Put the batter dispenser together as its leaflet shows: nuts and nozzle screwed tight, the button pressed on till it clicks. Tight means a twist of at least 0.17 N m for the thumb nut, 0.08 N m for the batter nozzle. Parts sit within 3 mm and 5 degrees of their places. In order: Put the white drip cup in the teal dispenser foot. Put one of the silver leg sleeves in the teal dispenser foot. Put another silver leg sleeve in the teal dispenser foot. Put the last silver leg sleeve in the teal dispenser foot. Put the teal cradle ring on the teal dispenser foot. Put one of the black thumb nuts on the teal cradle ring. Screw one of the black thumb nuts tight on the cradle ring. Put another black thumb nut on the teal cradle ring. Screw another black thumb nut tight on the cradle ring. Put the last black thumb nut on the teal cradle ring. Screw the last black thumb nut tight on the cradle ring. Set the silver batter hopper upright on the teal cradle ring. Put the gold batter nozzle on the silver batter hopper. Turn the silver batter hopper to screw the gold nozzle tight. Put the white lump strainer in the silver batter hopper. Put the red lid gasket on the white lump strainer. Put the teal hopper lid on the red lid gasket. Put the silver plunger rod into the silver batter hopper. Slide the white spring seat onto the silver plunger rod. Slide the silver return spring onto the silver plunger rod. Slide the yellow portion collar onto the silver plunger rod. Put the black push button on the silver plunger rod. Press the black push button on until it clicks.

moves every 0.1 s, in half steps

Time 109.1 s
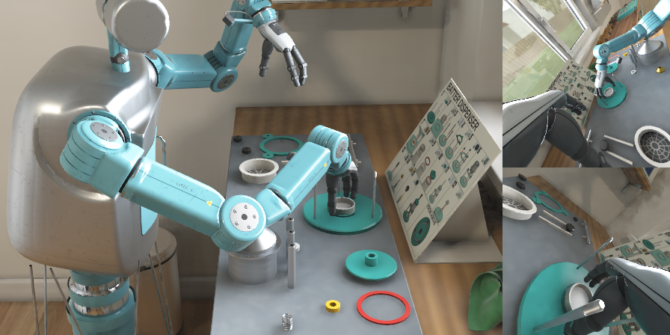C527 R542705610501600501553499585075t515501625i521592625m504592626e482676539 L509650673501600499426501567096t515512623i521394624m504394625e467661721

R503428501
R503414501
R501412502
R496416493t501499500i500498501
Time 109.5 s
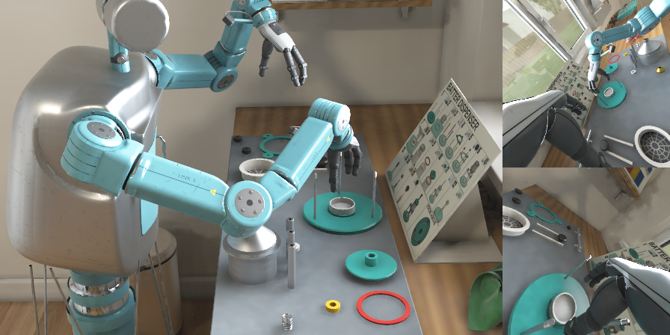C527 R542688610501600501553498585075t515501625i521592625m504592626e486668540 L509650673501600499426501567096t515512623i521394624m504394625e467661721

R490424481500504500500t501504500i500496500m500499499
R477446456500510500500t500500499i500497500m500498499
R462478427501516502500t500503500i500498500m500496500e486510430
R454502409499520503500t500504500i500496500m500495500
